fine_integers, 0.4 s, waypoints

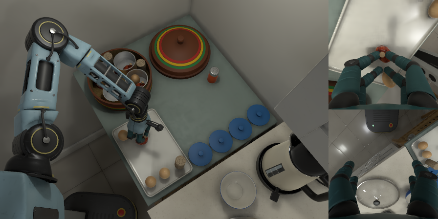R 348 16 1098, 0 0 -100, 0 100 0, 112, tips 19 -66 131, 19 66 131, -19 66 131, -19 -66 131. L 266 388 902, -3 -21 -98, -35 -91 21, 8, tips 19 12 131, 19 -13 131, -19 -9 130, -19 9 130. Base. Camera 382 92 1898, -3 38 -93, 100 8 0
34784,1626,109842,-1,-31398,28,11170,1857,-6584,13116,1857,6568,13122,-1857,6568,13122,-1857,-6568,13122,26616,38806,90205,28771,-5290,207,815,1851,1154,13085,1857,-1281,13088,-1857,-879,13028,-1857,929,13013,0,0,0

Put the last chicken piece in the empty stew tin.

34802,1647,109835,0,-31407,15,11170,1857,-6583,13117,1857,6567,13123,-1857,6567,13123,-1857,-6567,13123,26575,39305,93205,28802,-5231,171,0,1851,391,12861,1857,-330,12724,-1857,-161,12712,-1857,239,12683,-5,8,-4
